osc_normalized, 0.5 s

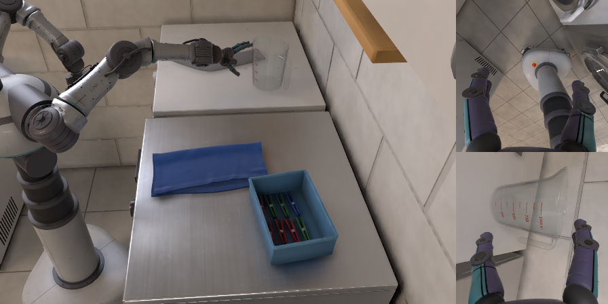R 604 -273 981, 89 -14 -43, 43 -7 90, 83, tips 0 -49 97, 8 49 97, -8 49 97. L 270 140 819, 0 0 -100, 0 -100 0, 83, tips 0 50 96, 8 -49 97, -8 -49 97. Camera -281 -983 1639, 56 48 -68, 66 -75 0

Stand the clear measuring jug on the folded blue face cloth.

[0.196, -0.071, -0.144, -0.036, -0.238, -0.018, -1.00, 0.000, 0.000, 0.000, 0.000, 0.000, 0.000, 0.000, 0.000, 0.000, 0.000, 0.000, 0.000, 0.000, 0.000, 0.000, -1.00, 0.000, 0.000, 0.000, 0.000, 0.000, 0.000, 0.000, 0.000, 0.000]
